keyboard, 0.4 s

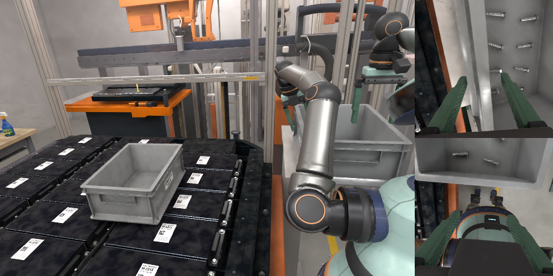R 431 263 655, 0 100 0, 97 0 -24, 80. L 339 380 929, 31 95 -8, 92 -32 -21, 57. Camera 524, -3 40 92, 100 7 0

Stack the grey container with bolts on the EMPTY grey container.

L> d7 f33 s5 j1
